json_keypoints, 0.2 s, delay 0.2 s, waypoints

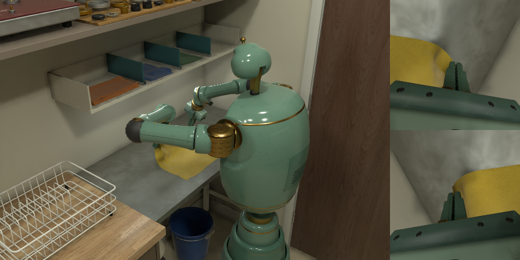R 526 -165 961, 35 1 -94, -94 0 -35, 2. L 526 105 964, 35 0 -94, 94 0 35, 2. Base. Camera -619 1250 1919, 54 -69 -48, -79 -62 -1
{"right": {"points": [483.5, -166.3, 1073.8, 536.3, -165.2, 965.4, 515.4, -165.2, 957.6]}, "left": {"points": [483.3, 105.0, 1076.0, 536.2, 105.1, 967.7, 515.5, 105.0, 959.8]}, "base": [0.0, 0.0, 0.000]}

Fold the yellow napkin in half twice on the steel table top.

{"right": {"points": [446.4, -166.3, 1089.9, 505.4, -165.9, 984.7, 483.3, -166.0, 975.1]}, "left": {"points": [446.4, 104.6, 1094.1, 504.6, 104.9, 988.5, 483.5, 104.8, 979.4]}, "base": [0.3, 0.0, 0.000]}
